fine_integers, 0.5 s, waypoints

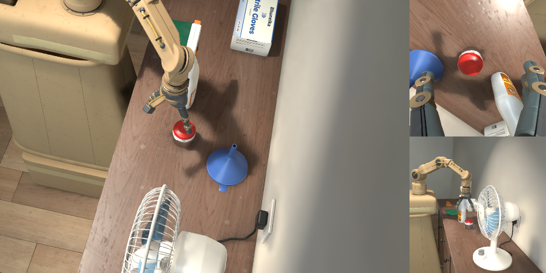R 364 -265 157, 0 0 -100, -83 56 0, 106, tips 0 -64 122, 10 62 123, -10 63 123. Camera 446 -944 1294, 1 49 -87, 98 19 11
36391,-26528,15666,-14769,27715,52,10590,0,-6374,12242,967,6247,12315,-967,6309,12324

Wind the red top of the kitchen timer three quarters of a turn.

done
